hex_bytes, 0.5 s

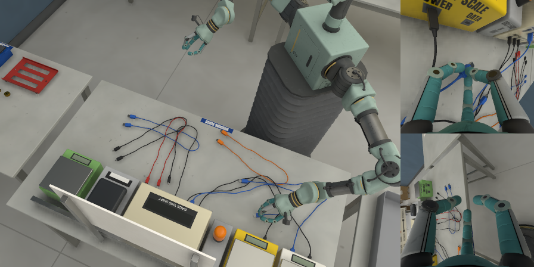R -9 1145 1180, -70 67 -24, 63 74 22, 27, tips 0 -21 146, 19 11 147, -18 11 147. L 313 1309 414, -69 71 -15, -69 -71 -15, 6, tips 0 4 144, 14 -6 145, -14 -6 145. Base. Camera 1369, 4 85 52, 100 -5 0

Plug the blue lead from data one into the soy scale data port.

800800800800800800CF88008008008008008008008008008228788307C09B9659FFF800800800800800800800800800800800800
